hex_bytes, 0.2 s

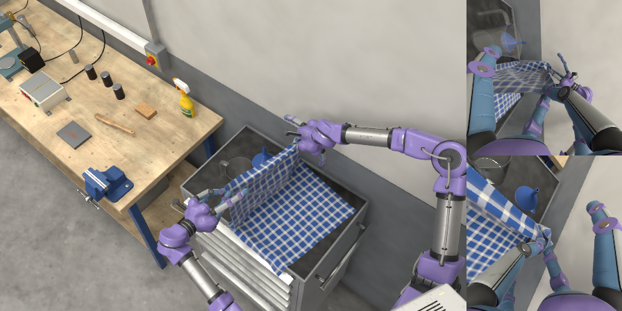R 178 1376 1061, -19 83 53, 81 -17 56, 0, tips 0 -9 181, 115 0 177, 1 7 182, -115 0 177. L -129 1345 814, 63 17 76, -45 -71 54, 0, tips 0 7 180, 115 0 177, -10 -2 180, -116 0 177. Camera 1640, -6 81 59, 100 7 0

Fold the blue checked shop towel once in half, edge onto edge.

96D8077B28418DC827FFF8008008008008008008008008008008008007F49AC8007518ED71CFF9800800800800800800800800800800800800
